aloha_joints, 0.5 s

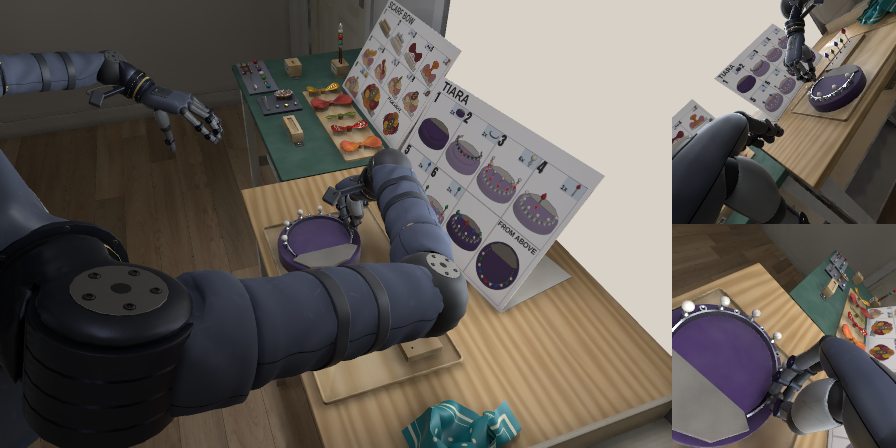R joints 66 21 -79 66 84 -47 -31, 627 -20 70, 6 0 -100, 38 92 2, 0, tips 15 38 124, 24 54 125, 6 54 124, -10 43 56, -22 42 51. L joints 58 69 -72 75 142 -57 -86, 546 365 146, 15 -31 -94, -41 84 -35, 96, tips 15 12 123, 21 -106 124, 4 -106 125, -13 -107 122, -28 -104 102. Torso joints 771. Base. Camera 7 -477 738, 59 47 -66, 63 -78 1
[1.017, 1.206, -1.252, 1.305, 2.482, -0.994, -1.494, 1.00, 0.015, 0.012, 0.123, 0.021, -0.106, 0.124, 0.004, -0.106, 0.125, -0.013, -0.107, 0.122, -0.028, -0.104, 0.102, 1.147, 0.362, -1.379, 1.156, 1.472, -0.824, -0.540, 0.00, 0.015, 0.038, 0.124, 0.024, 0.054, 0.125, 0.006, 0.054, 0.124, -0.010, 0.043, 0.056, -0.022, 0.042, 0.051, 0.771, 0.000, 0.000, 0.000]

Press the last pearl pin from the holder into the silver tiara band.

[1.017, 1.206, -1.252, 1.306, 2.482, -0.995, -1.493, 1.00, 0.015, 0.012, 0.123, 0.021, -0.106, 0.124, 0.004, -0.106, 0.125, -0.013, -0.107, 0.122, -0.028, -0.104, 0.102, 1.150, 0.362, -1.380, 1.157, 1.471, -0.833, -0.535, 0.00, 0.016, 0.041, 0.122, 0.023, 0.054, 0.124, 0.006, 0.055, 0.124, -0.010, 0.042, 0.059, -0.021, 0.040, 0.053, 0.770, 0.000, 0.000, 0.000]
